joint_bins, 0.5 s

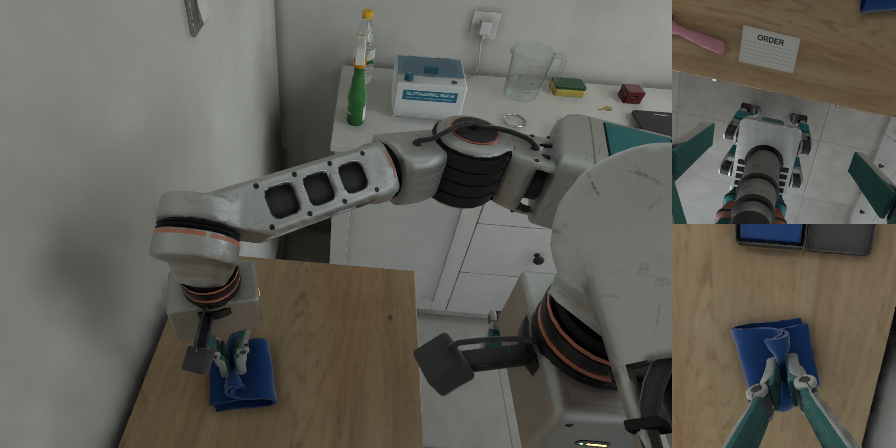R joints 97 14 -88 52 -128 116 73, 708 -170 947, -1 0 -100, 96 28 -1, 8. L joints 123 9 -84 94 -102 120 -132, 419 -18 1136, 0 0 -100, 0 -100 0, 144. Torso joints 252. Camera 563 139 1551, 3 -70 -71, -100 -8 4

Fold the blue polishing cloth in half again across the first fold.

127 116 127 105 129 124 118 72 128 128 128 128 128 128 128 255 128
